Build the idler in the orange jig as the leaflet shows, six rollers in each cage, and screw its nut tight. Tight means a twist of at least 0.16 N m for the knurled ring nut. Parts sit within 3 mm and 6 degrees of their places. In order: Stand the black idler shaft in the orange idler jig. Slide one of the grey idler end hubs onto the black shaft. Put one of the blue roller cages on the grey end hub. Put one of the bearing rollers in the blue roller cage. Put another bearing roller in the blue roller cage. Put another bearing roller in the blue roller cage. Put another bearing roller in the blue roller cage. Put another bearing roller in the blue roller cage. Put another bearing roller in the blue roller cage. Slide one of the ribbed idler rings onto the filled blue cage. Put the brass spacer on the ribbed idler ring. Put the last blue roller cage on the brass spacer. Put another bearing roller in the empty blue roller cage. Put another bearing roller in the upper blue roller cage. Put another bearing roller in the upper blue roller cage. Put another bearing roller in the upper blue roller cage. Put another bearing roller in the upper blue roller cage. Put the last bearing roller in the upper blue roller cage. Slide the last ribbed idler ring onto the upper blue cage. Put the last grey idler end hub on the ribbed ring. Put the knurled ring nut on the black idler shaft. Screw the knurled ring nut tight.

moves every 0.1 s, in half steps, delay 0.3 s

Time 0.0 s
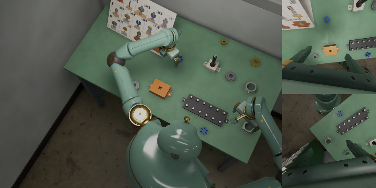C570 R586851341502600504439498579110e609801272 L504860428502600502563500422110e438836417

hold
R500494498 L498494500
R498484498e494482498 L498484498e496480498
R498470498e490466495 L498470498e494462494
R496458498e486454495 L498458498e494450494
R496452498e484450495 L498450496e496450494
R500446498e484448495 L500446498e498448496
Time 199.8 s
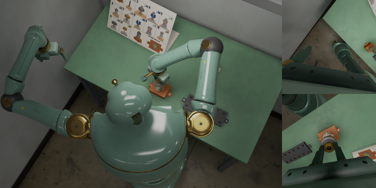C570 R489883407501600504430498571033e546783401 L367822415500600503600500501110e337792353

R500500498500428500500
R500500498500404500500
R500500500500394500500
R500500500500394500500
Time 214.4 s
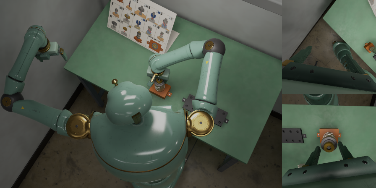C570 R489883407499600504404498528058e549788402 L367822415500600503600500501110e337792353

R550456497
R574468496
R600476496
R611482488e610506438
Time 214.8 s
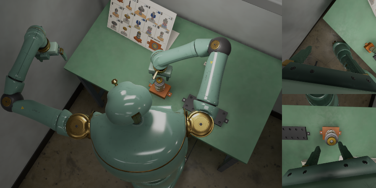C570 R493873407499600504404498528058e554781399 L366822415500600503600500501110e337792353

R610488472e616528426
R594490463e602536424
R572492462e574530434
R548494469
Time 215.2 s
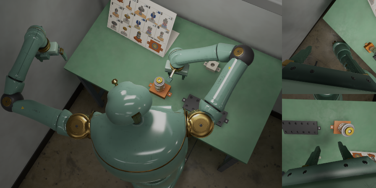C570 R514868405498600504404497528058e574779388 L367822415500600503600500501110e337792353

R529496480
R517498487
hold
hold
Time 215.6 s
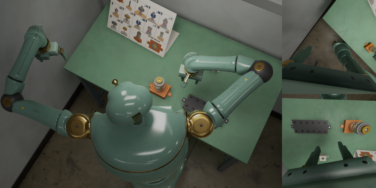C570 R529866398498600504404497528058e592785374 L367822415500600503600500501110e337792353

hold
hold
hold
hold
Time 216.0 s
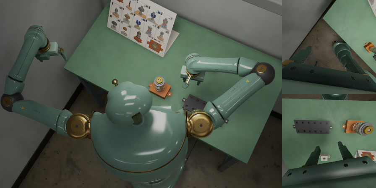C570 R530866397499600504404498528058e593785371 L367822415500600503600500501110e337792353

hold
hold
hold
hold
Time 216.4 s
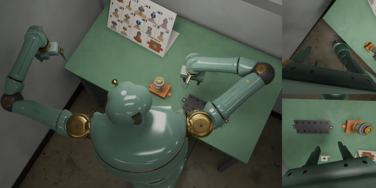C570 R530866397499600504404498528058e593785371 L367822415500600503600500501110e337792353

hold
hold
hold
hold
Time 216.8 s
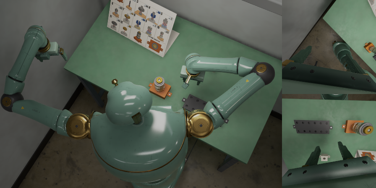C570 R530866397499600504404498528058e593785371 L367822415500600503600500501110e337792353

done
